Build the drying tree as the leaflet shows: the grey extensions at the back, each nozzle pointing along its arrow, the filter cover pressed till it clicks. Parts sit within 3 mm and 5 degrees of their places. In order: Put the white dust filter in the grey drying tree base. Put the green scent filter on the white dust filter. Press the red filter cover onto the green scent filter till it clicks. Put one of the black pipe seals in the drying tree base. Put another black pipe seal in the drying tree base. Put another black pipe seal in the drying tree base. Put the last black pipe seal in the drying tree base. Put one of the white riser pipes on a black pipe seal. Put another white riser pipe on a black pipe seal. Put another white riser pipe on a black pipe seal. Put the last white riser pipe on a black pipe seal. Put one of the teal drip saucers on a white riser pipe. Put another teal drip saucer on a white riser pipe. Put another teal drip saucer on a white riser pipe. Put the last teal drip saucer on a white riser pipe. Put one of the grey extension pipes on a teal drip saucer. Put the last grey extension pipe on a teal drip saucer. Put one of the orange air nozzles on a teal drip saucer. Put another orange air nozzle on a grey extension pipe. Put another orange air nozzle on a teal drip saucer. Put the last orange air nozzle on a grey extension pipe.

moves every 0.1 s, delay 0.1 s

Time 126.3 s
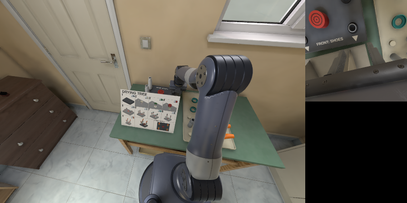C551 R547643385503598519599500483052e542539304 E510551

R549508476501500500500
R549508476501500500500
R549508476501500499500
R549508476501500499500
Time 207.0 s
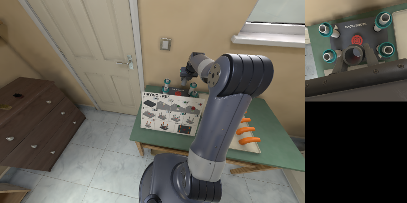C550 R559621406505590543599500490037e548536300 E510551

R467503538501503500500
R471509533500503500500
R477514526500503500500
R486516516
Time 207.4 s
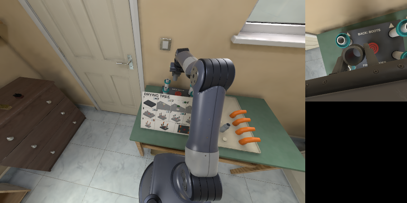C551 R545624422507590543599500484037e542546313 E510551

R494514506
R499508501
R501502499
hold
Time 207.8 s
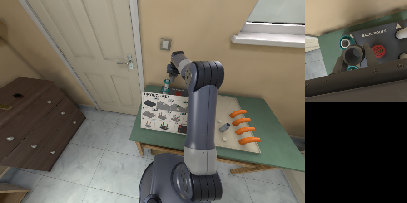C551 R542629425507590543599500484037e540550318 E510551

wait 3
R501499498
hold
R501498498
hold
hold
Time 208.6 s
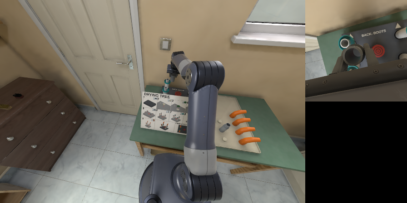C551 R543629425507590543599500484037e540550318 E510551

hold
R495500506
R489502513
R485504517
R484504518501500500500
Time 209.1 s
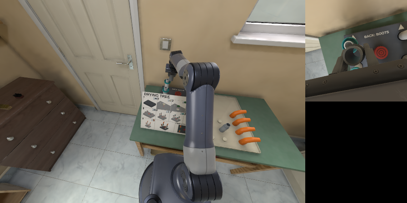C551 R539630429507590543599500484037e539553321 E510551

R488505515
R492505509
R496504504
R499504500
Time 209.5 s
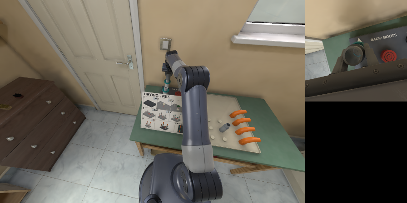C551 R535633435507590543599500484037e536559326 E510551

R501505499
R501507499
R501511499
R501513499
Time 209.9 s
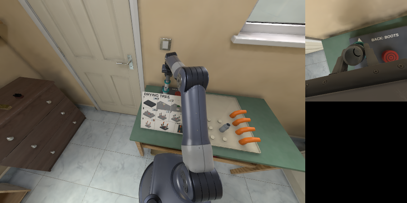C551 R534636435507590544599500484037e536561327 E510551

R501511499
R501507498
R500503498
hold
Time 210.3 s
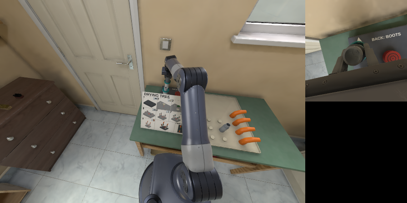C551 R535641435507590544599500484037e536562328 E510551

R500500499
hold
R501500499500500500514
R501500499500500500513
hold
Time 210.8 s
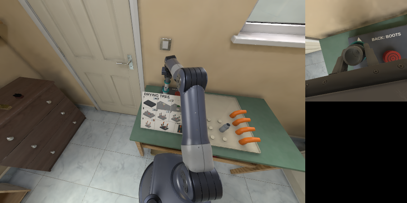C551 R534641435508590544599500484040e536562328 E510551

hold
hold
hold
R500488499
R501475499500500501500
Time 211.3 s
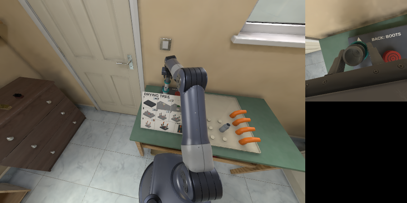C551 R535641435508590543599500484050e536562328 E510551

R502462498
R504454495500500500505
R512458487
R522469478
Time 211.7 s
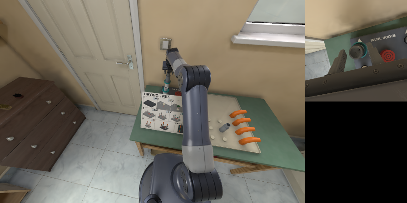C551 R535626434507590544599500484051e537558325 E510551

R532482469499500500497
R538493463
R540502461499500501500
R540507461
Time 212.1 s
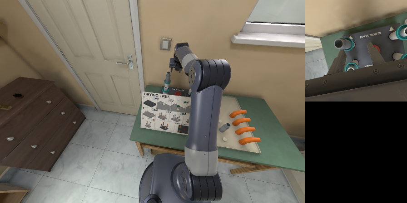C551 R548618422507590543599500484052e542546313 E510551

R539511462498500500500
R539513461
R539514461498501500500
R538514462
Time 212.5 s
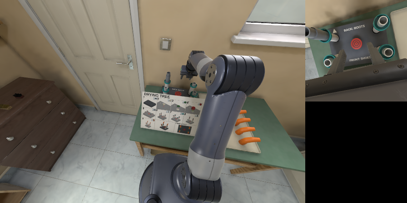C551 R565622405506591541599500484052e549538302 E510551

R539514462498500500500
R538514462
R538514462
R538514462499500500500
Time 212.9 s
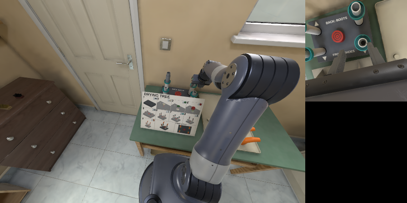C550 R581629389506592539599500484052e555534294 E510551

R539514462498500500500
R538514463498500500500
R538514463498500500500
R538514463
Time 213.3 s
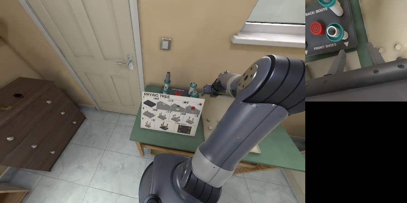C550 R598635372506592538599501484052e561533288 E510551

R538515463498501500500
R539515462
R538516463
R536518464499500500500
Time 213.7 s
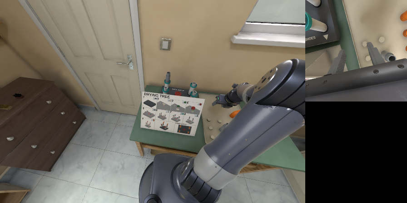C550 R615642356505593536599501483052e568533285 E510551

R535523465498500500500
R533527468
R528532473
R520533480499500499500
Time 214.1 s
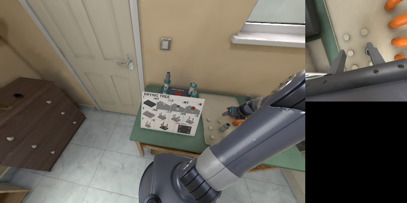C550 R630652341505594535599501484052e579537283 E510551

R511527489
R504519495
R501510498
R500503499
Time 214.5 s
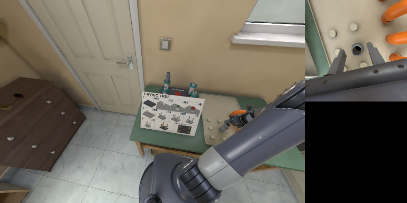C550 R636664335505594534599500484052e588543285 E510551

hold
hold
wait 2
R498500501
hold
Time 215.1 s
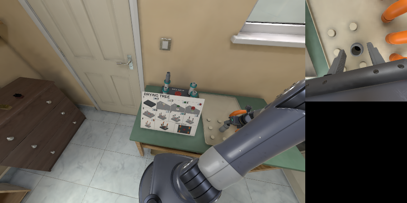C550 R636665335506594534599500484052e588543286 E510551

hold
hold
R500506500
R500513500
R499521500
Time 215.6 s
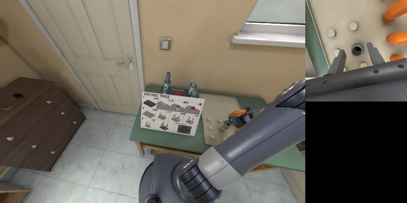C550 R636666335506594534599500484052e589544286 E510551

R499526499
R499526499
R500522499
R500516500
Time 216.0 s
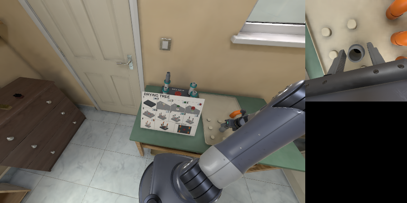C550 R636676335506594534599500484052e594549290 E510551

R500510500
R499504500
hold
hold
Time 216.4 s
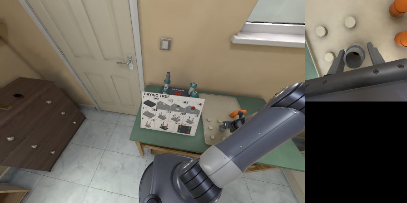C550 R636682335506594534599500484052e596553292 E510551

R500500499500500500460
R500500499500500500460
R500500500500500500460
R500499500500500500460
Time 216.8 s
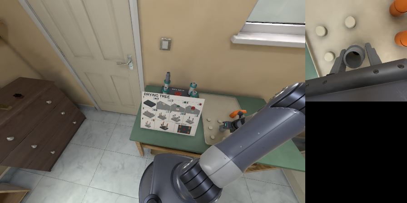C550 R636682335506594534599500484040e597553292 E510551

hold
hold
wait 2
R499489499
R499477500
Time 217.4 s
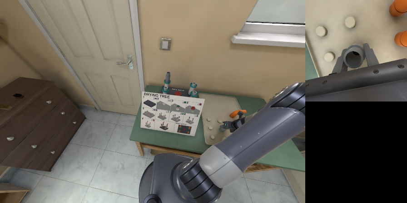C550 R636681335505594534599500484037e597553292 E510551

R496466505
R493459512
R489459521
R485461529
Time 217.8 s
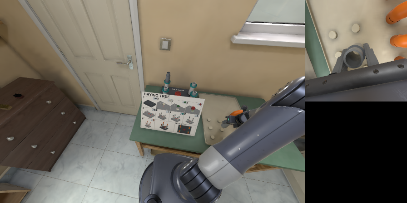C550 R634666339506594534599500484037e589545288 E510551

R482466535
R480470539
R479474541
R478476542
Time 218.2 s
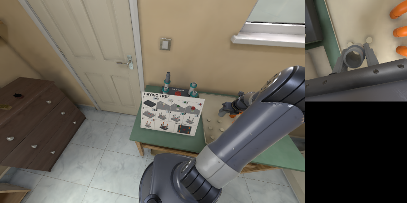C550 R626651355506594533599500484037e578540290 E510551

R478478542
R478479544
R478480544
R478480544
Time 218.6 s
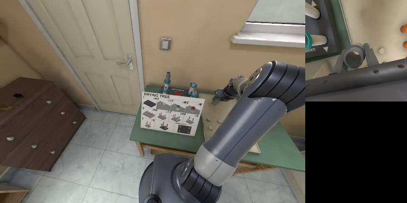C550 R617642375506594533599500484037e572540296 E510551

R478480543
R478480544
R479481543
R479481542
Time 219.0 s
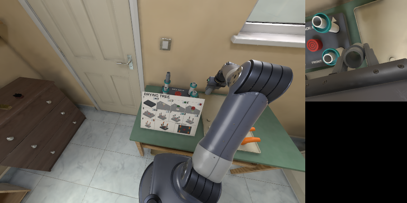C550 R607634394506594533599500484037e568543304 E510551

R480483538
R483488532
R489497522
R494504512
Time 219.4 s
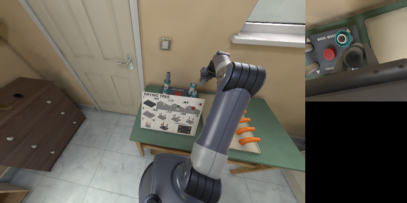C551 R599628410506594533599500484037e565550313 E510551

R498504504
hold
hold
hold
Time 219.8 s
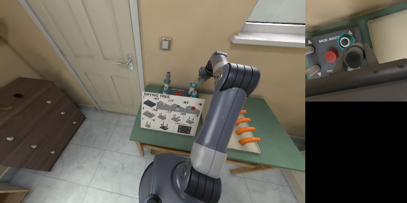C551 R598630412506594534599500484037e565552316 E510551

hold
hold
hold
R500499498
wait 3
R495500505
R489501512
R485504516
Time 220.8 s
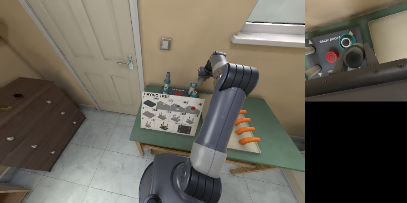C550 R597630414506594534599500484037e565552316 E510551

R485505516
R487505513
R492505509
R496504504
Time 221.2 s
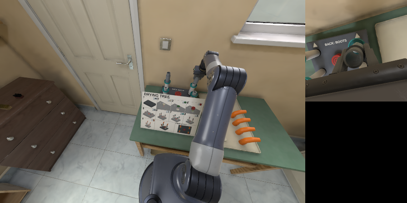C551 R591632420506594533599500484037e563557321 E510551

R499504500
R500505498
R501508499
R501511499
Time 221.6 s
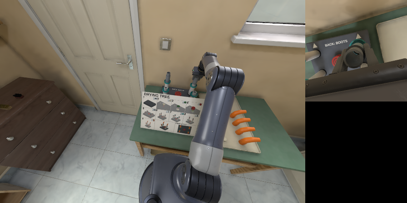C551 R590635421506594534599500484037e563558322 E510551

R500513499
R500511499
R500508499
hold
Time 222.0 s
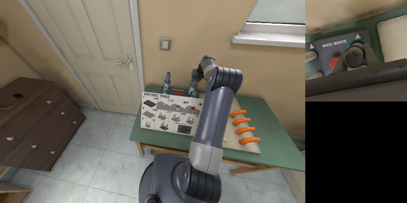C551 R590640421506594534599500484037e563560323 E510551

hold
hold
R500500499500501500514
R500500499500501500513
hold
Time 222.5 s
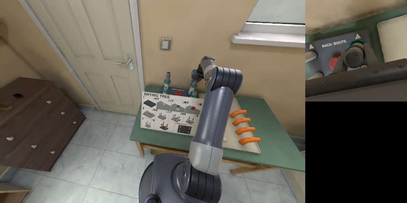C551 R591641421506594534599500483038e563560324 E510551

R500499499
hold
hold
R500488499
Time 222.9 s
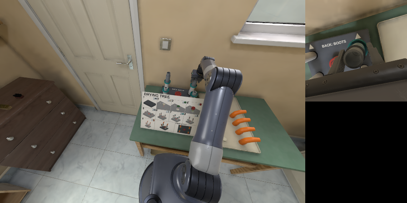C551 R590641421506594534599500483050e563560324 E510551

R500475499
R501462498
R503456495500499500505
R509460487499496500500
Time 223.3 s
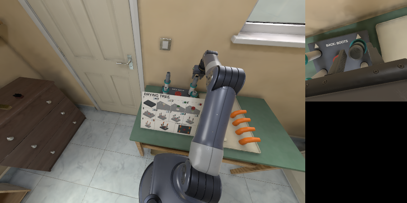C551 R591629421506594534599500483050e562557322 E510551

R517471478498492500500
R525486468498489501500
R531498461497486501505
R533507457496483500497
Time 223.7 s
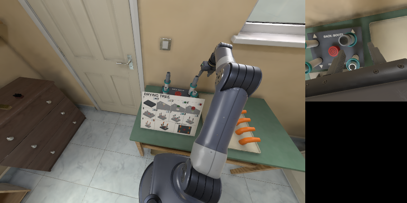C551 R599619410501595532600500497055e565551315 E510551

R532512458496481499500
R532516458495480499500
R533518458495479499500
R532518459495479499500
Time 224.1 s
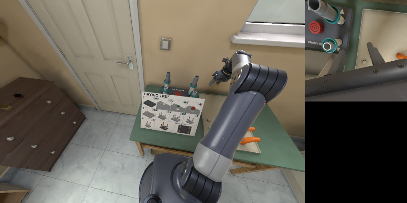C550 R614625392494597525597500526052e573548307 E510551

R532519458495478498500
R532519458495477497500
R533519458496477497500
R533519459496477496500
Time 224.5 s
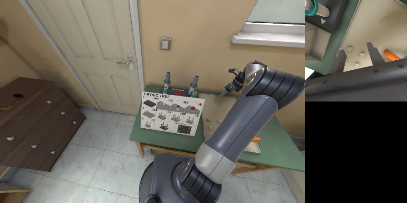C550 R628634374490598515582500557052e581549303 E510551

R533519459496477496500
R534518459496477496500
R534519458497478496500
R534519458497479495500
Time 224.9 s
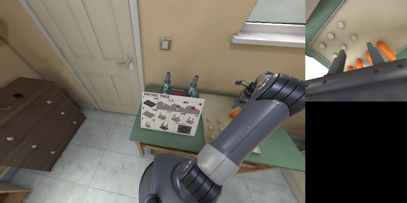C550 R643642356491599506558500581052e588551299 E510551

R534518459498480495500
R533520460498482496500
R531522462498483496500
R527526468499485496500
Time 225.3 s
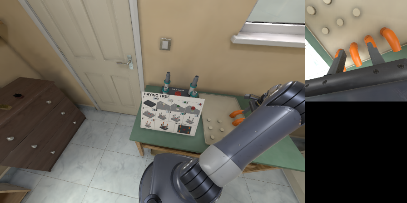C550 R657651338496600501532500595052e596554294 E510551

R521527475500489497500
R513525484499493498500
R506518492
R501509498500499499500
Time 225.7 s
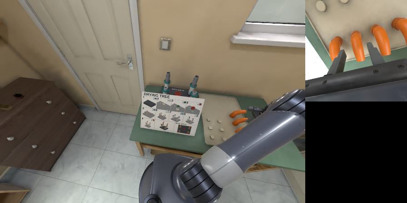C550 R665663329499600500518500598052e603559292 E510551

hold
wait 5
R499499500
hold
hold
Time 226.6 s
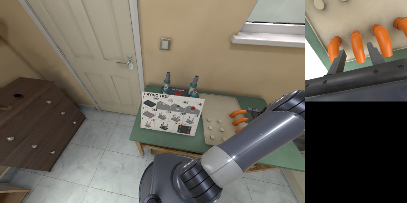C550 R665664328500600500517500598052e603560292 E510551

R499508500
R499519501500501500500
R499530501
R499535500
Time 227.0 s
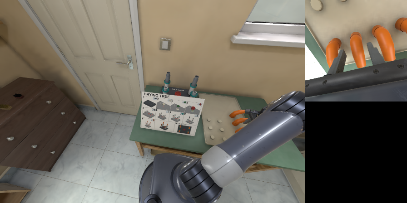C550 R665670329500600500518500598052e605562293 E510551

R499535500
R499530500
R499522500
R500513499
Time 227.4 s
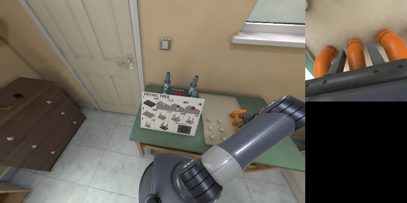C550 R665685329499600500518500598052e609570296 E510551

R500506499
hold
hold
R499499500500500500460
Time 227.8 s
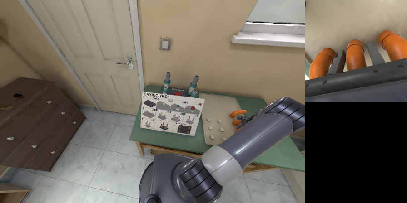C550 R665687329500600500518500598052e610572296 E510551

R499499500500500500460
R499500499500500500460
R499500499500500500460
hold
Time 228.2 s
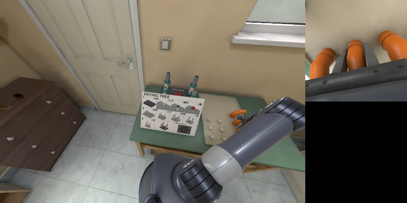C550 R665687329500600500518500598037e610572296 E510551

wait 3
R500488500
R499475500
R498461500
R495452502
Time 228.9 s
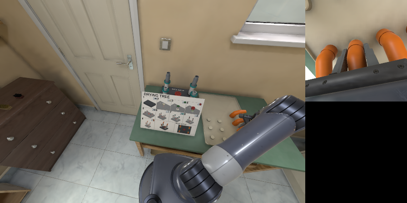C550 R665680329500600500518500598037e609569295 E510551

R486450508500505500500
R475455513500509500500
R466463518500512500500
R460469522500514501500
